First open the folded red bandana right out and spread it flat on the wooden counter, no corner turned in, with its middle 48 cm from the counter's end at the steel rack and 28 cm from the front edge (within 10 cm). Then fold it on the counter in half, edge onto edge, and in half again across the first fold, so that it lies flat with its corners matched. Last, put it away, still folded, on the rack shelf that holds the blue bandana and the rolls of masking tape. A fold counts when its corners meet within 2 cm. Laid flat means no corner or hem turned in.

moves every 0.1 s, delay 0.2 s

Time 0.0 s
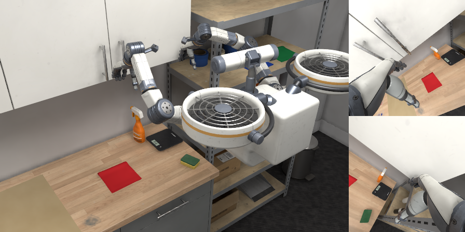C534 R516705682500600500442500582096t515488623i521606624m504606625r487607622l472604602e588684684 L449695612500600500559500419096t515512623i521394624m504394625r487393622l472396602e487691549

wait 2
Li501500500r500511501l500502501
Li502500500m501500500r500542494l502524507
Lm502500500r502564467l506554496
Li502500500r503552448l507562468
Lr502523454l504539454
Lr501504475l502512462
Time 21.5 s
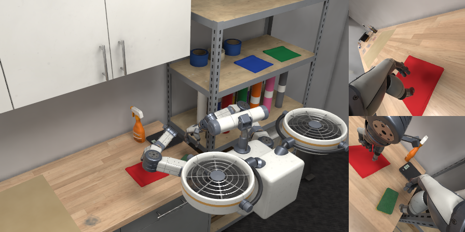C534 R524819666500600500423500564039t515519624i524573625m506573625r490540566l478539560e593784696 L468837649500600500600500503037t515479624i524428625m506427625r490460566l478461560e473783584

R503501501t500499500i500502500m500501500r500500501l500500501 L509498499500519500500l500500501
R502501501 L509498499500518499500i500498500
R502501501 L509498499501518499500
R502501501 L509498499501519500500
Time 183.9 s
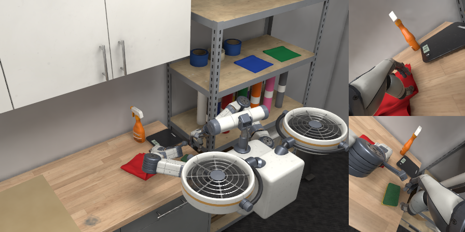C534 R529821661500600500435499576032t515523624i524571625m506571626r490540566l478539559e591773692 L473848668473594523571535439031t515476624i524430626m506430625r490460566l479461560e472786585

L506502495t500503501
L506502494t500504501
L506502494t500505501
L505502494t500506501
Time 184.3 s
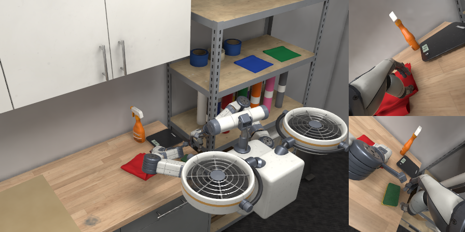C534 R529821661500600500435499576032t515523624i524571625m506571626r490540566l478539559e591773692 L475848666473594523571535439029t515473624i524430626m506430625r490460566l479461560e472787585

L505502495
L504502496t500507501
hold
L501502499t500508501
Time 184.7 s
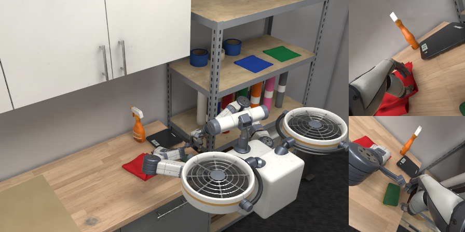C534 R529821661500600500435499576032t515523624i524571625m506571626r490540566l478539559e591773692 L477848664473594523571535439029t515473624i524430626m506430625r490460566l479461560e472787584

hold
Lt500508501
Lt500508500
L501502499t500514500i500495500m500495500
L501496499t500523499i500488500m500488500
L500488499t500524499
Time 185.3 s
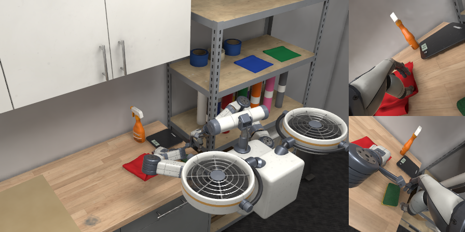C534 R529821661500600500435499576032t515523624i524571625m506571626r490540566l478539559e591773692 L477848664473594523571535439033t515477624i524429626m506429625r490460566l479461560e472787584

L498478498t501519499
L495472496500499500500t501500500
L493476495499493498500t500491501
L492485494498487496500t500489501e503488504
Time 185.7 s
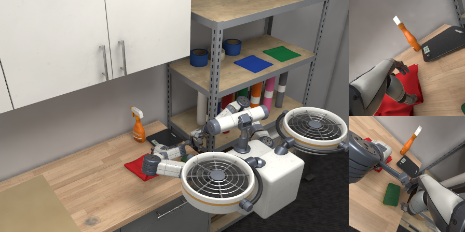C534 R529821661500600500435499576032t515523624i524571625m506571626r490540566l478539559e591773692 L476839663473594523572535440067t515500624i524418626m507418625r490460566l479461560e473784580

L490489494498484495500e503488507
L489490493498483495500t500497500
L488490491498482495500
L487490490498482495500
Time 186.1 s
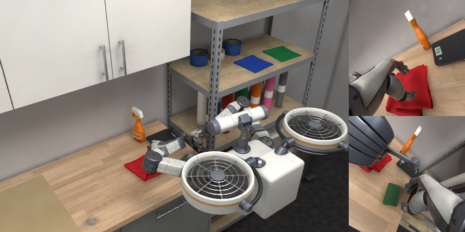C534 R529821661500600500435499576032t515523624i524571625m506571626r490540566l478539559e591774692 L472834659476596515585528456057t515489624i524418626m507418625r490460566l479461560e474780582

L487491491498483496500
L486491491498482496500
L486492491498482495500
L486493492498482495500
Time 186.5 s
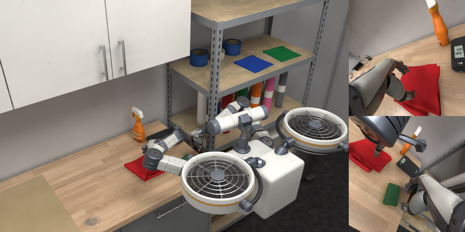C534 R529821661500600500435499576032t515523624i524571625m506571626r490540566l478539559e591774692 L467830655480598506596521480056t515489624i524418626m507418625r490460566l479461560e475778584

L487494493499483496500e503494507
L487496494500482496500
L487497494500482497500
L487499495501483497500
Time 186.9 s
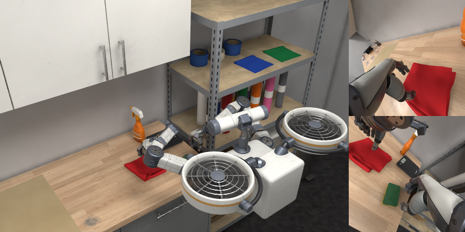C534 R529821661500600500435499576032t515523624i524571625m506571626r490540566l478539559e591774692 L461827651487599500599513507056t515489624i524418626m507418625r490460566l479461560e475776587

L487500496501482497500
L487500496501482497500
L488500496501482498500
L487501496501482498500e503496510
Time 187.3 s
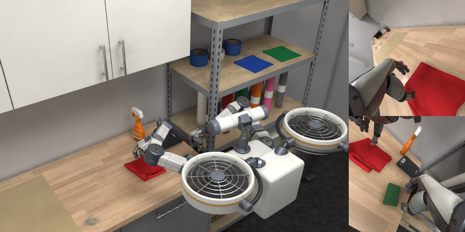C534 R529821661500600500435499576032t515523624i524571625m506571626r490540566l478539559e591774692 L456827649492600499594508533056t515489624i524418626m507418625r490460566l479461560e476777590

L487501497501482497500e505492510
L487500497502482497500e504495510
L487500496502482498500
L487501496501483498500
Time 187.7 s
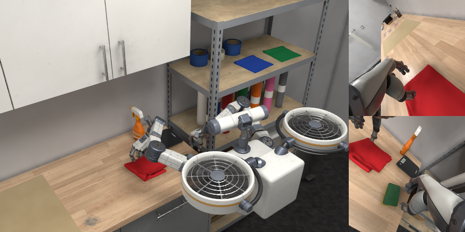C534 R529821661500600500435499576032t515523624i524571625m506571626r490540566l478539559e591774692 L450827648496600499581503558056t515489624i524418626m507418625r490460566l479461560e477775595

L490501498501486498500
L493501498501490498500
L497501499500495499500
hold
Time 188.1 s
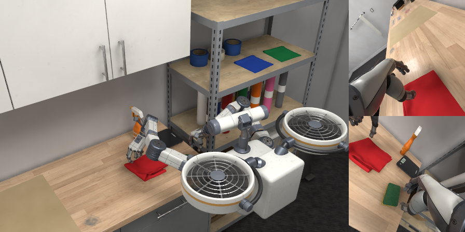C534 R529821661500600500435499576032t515523624i524571625m506571626r490540566l478539559e591774692 L446828646500600501567500574056t515489624i524418626m507418625r490460566l479461560e477777598

L500500500
hold
R498501500t500504500i500496500m500495500
R491503497
R482507494t500501500i500498500m500498499
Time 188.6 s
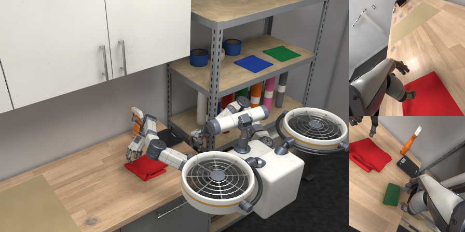C534 R529821661500600500435499576032t515523624i524570625m506571626r490540566l478539559e591774692 L446828646500600500566500575056t515489624i524418626m507418625r490460566l479461560e478777599

R471511490t500506499i500498500m500498499
R462514488t500499500i500501500m500499500
R458516488t500504499i500498500m500497500
R457517490500500500500t501507498i499496499m500495499r500500497l501501498
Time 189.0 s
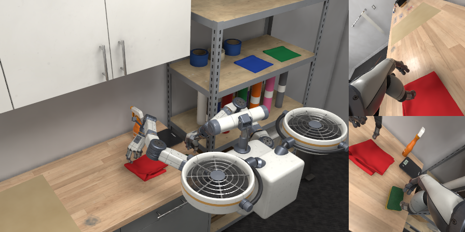C534 R519825657500600500435500576024t515528624i524567625m506566625r490540566l478539559e580776688 L446828646500600500566500575056t515489624i524418626m507418625r490460566l479461560e478777599

R458519495t501510498i499495499m500495498e472510481
R460520500t500498501i500500501m500502500r500500501l500500501e477511483
R461521504t499494502i501502501m500504501r500500502l500500502e479518485
R465523506e482526488
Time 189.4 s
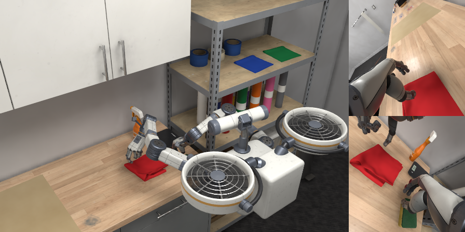C534 R501833654501600500435500576012t516535622i523563624m506561624r490540564l479540558e567781679 L446828646500600500566500575056t515489624i524418626m507418625r490460566l479461560e478776599

R474526505e487528492
R484528504l500499500e492530496
R492523502e495526498
R497516500e500519501
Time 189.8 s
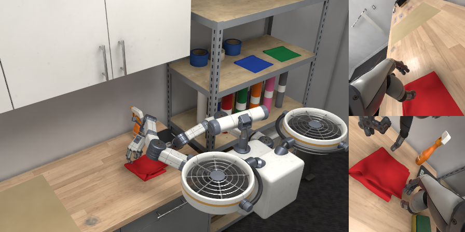C534 R488843656501600500435500576022t515528624i524565626m506566625r490540566l479540560e561792675 L446828646500600500566500575056t515489624i524418626m507418625r490460566l479461560e478777599

R500507500
hold
hold
hold
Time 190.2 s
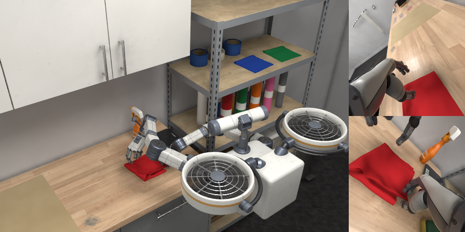C534 R487849656500600500435500576023t515528625i524565626m506566625r490540566l478539560e560797675 L446828646500600500566500575056t515489624i524418626m507418625r490460566l479461560e478777599

Rt500498500i500502500m500501500
R500501500
R500502500m500501500
R500503500
R500503500
R500502500
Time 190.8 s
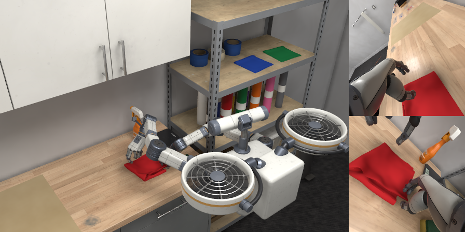C534 R487850656500600501435500576026t515526625i524567626m506567625r490540566l478539560e560797675 L446828646500600500566500575056t515489624i524418626m507418625r490460566l479461560e478777599

R500503500
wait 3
Rt500506500i500496500m500496500
hold
Rt500506500i500495500m500496500
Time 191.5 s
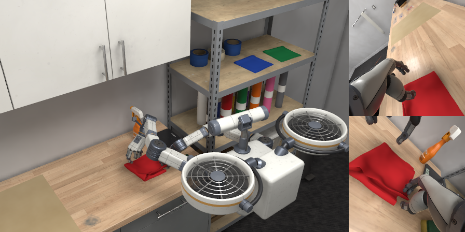C534 R487850656500600501435499576026t515526625i524567625m506567625r490540566l478539560e560798675 L446828646500600500566500575056t515489624i524418626m507418625r490460566l479461560e478777599

Rt500505500i500495500m500495500
Rt500505500i500495500
Rt500505500i500495500m500496500
Rt500505500i500495500m500495500
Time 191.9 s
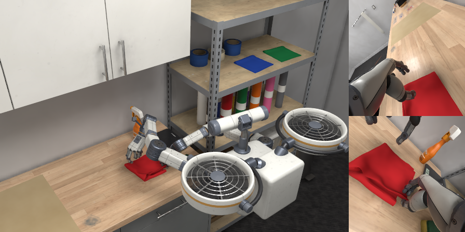C534 R487850657499600501435499576013t515533625i524561625m506561625r490540566l478539560e560798675 L446828646500600500566500575056t515489624i524418626m507418625r490460566l479461560e478777599

Rt500506500i500495500
Rt500506499i500494500m500495500
Rt500508499i499499499m500495500
Rt501509499i499500499m500495500
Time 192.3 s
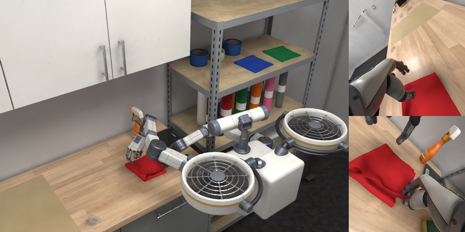C534 R487850657499600501435499576005t515537625i524557626m506556625r490540566l478539560e560798675 L446828646500600500566500575056t515489624i524418626m507418625r490460566l479461560e478777599

Rt501506499m500494499
Rt501504499i500499500m500498499
R500503500t502512496i499494499m499494497r500500499l501501499
Rt502521492i498490497m499491495r500500497l501500497
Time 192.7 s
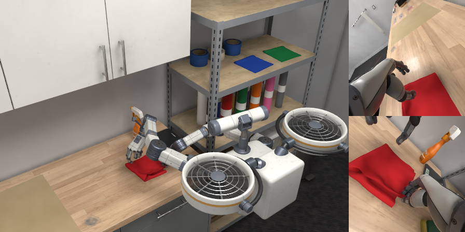C534 R487850656500600501435499576001t514539626i524558626m507553626r490540566l478539560e560798675 L446828646500600500566500575056t515489624i524418626m507418625r490460566l479461560e478777599

R500502500t503526488i497487495m498488493
Rr500500497l501500497
Rr500500497l501500497
hold
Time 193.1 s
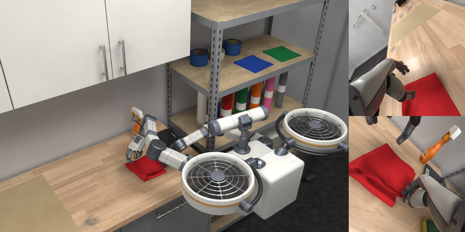C534 R487850656500600501435500576000t514540625i523555625m505553625r490540563l479539557e560798675 L446828646500600500566500575056t515489624i524418626m507418625r490460566l479461560e478777599

Rr500500497l500500498
Rr500500497l500500498
hold
Rr500501498l500501498
R500500500
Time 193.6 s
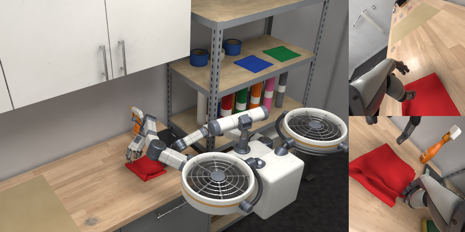C534 R487850656500600500435500576000t513540625i523555625m504553625r491540559l479539553e560798675 L446828646500600500566500575056t515489624i524418626m507418625r490460566l479461560e478777599

R500495500
R499489499r499501499l500501499
R498483497
R496481493r499501499l500501499
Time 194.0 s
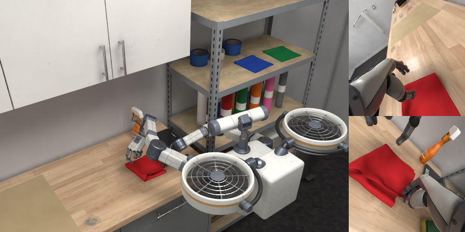C534 R487848656500600500435500576000t513540625i523555625m504553625r490541557l479540552e560797675 L446828646500600500566500575056t515489624i524418626m507418625r490460566l479461560e478777599

R495483489r500502499l500501499
R494487488
R495490490
R497495493
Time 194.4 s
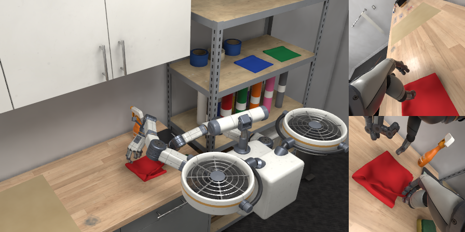C534 R484840652500600501435500576000t513540625i523555625m504552625r490542556l478542551e558793671 L446828646500600500566500575056t515489624i524418626m507418625r490460566l479461560e478777599

R499498497
hold
hold
R500500500
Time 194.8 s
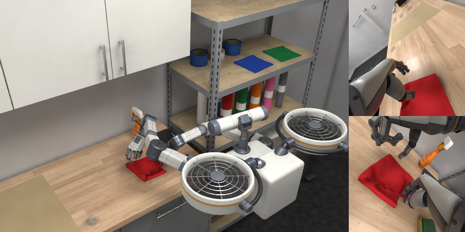C534 R484839651500600501435500576000t513540625i523555625m504552625r490543556l478542551e557793669 L446828646500600500566500575056t515489624i524418626m507418625r490460566l479461560e478777599

hold
R500502498
R500504495
R502509492
R504513492e499502499
R504513494
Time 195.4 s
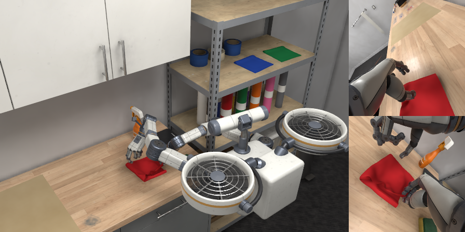C534 R484841649500600501435500576000t513540625i523555625m504552625r490543556l478542551e556794669 L446828646500600500566500575056t515489624i524418626m507418625r490460566l479461560e478777599

R504511496
R503507498
hold
hold
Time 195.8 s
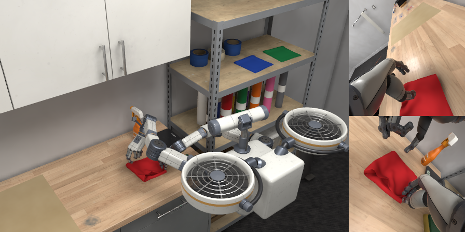C534 R486846647500600501435500576000t513540625i523555625m504552625r490543556l478542551e556795669 L446828646500600500566500575056t515489624i524418626m507418625r490460566l479461560e478777599

R500500500
R500500499t504520492i499492497m501492496r500500501l500500501
R501500498t502504497i500501499m502502499r500497503l501498503
R502500497t502489499i501510500m502513500r500498506l501498505
R503500497t501485500i501512500m502515500l501498507
R503499496t500484501i501512501m501514501r500500504
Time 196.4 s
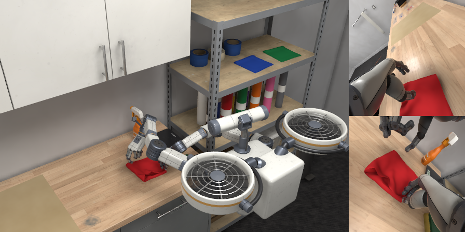C534 R486846646500600501435500576002t515540623i523558625m505556624r490540559l479540553e556795669 L446828646500600500566500575056t515489624i524418626m507418625r490460566l479461560e478777599

R503495495t500492500i500505500m501506500
R504490494t500498500r500500502l500500502
R504482494m500499500r500500502
R505475496r500500502
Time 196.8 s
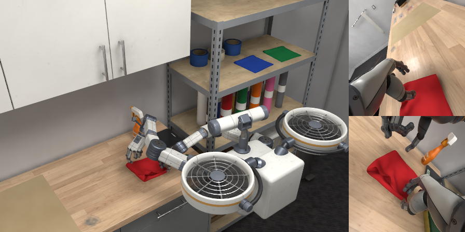C534 R488843644500600500435500576028t515526624i524568625m507568625r490541563l479539559e556794669 L446828646500600500566500575056t515489624i524418626m507418625r490460566l479461560e478777599

R512473500r500500502e507475505
R520472505e515466512
R529474510e523462517
R535477513e528466520
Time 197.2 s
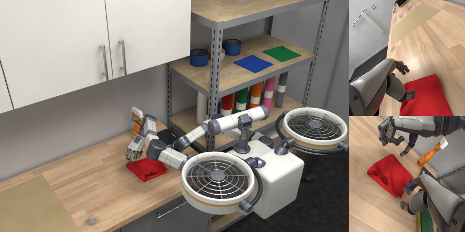C534 R493832644500600501435499576027t515526624i524568625m506568625r490540566l479539560e559784671 L446828646500600500566500575056t515489624i524418626m507418625r490460566l479461560e478777599

R540482517e532475523
R541489519e536479523
R543492520e538483523
R542492519e538489522
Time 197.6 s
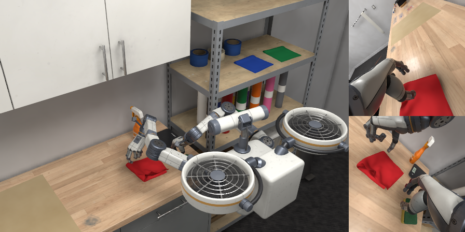C534 R509824651499600501435499576027t515526624i524568625m506568625r490541566l479539560e573772680 L446828646500600500566500575056t515489624i524418626m507418625r490460566l479461560e478777599

R534494515
R524496511
R512498506
hold
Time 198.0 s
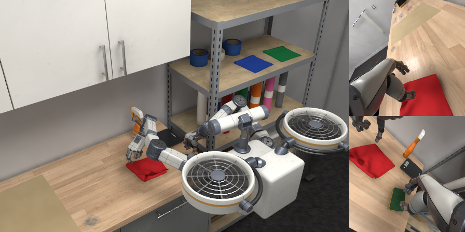C534 R524821657499600500435499576027t515526624i524568625m506568625r490541566l479539560e587769688 L446828646500600500566500575056t515489624i524418626m507418625r490460566l479461560e478777599

hold
hold
L498505502500503500500t500503500i500496500m500496500
L496511505500506500500
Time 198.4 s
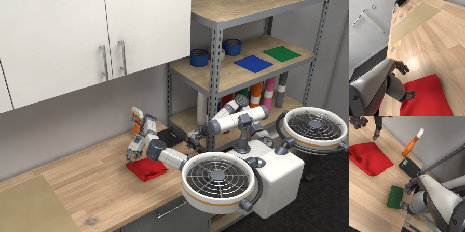C534 R525821658500600500435500576027t515526624i524568625m506568625r490541566l479539560e587769689 L446828646500600500566500575056t515489624i524418626m507418625r490460566l479461560e478777599

R500500500 L494518508500509500500i500497500m500497500
L493522510500511500500
L493525509500511500500
L493525508501510500500
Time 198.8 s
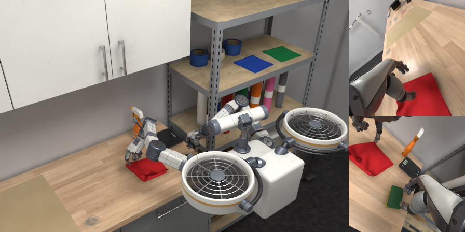C534 R525821658500600500435500576027t515526624i524568625m506568625r490541566l479539560e587769689 L444835649500600500575500566062t515491624i524415626m507414625r490460566l479461560e477780600

L496525505501507500500e498508502
L498523503e499507503
L500517501e499506503
L500512500
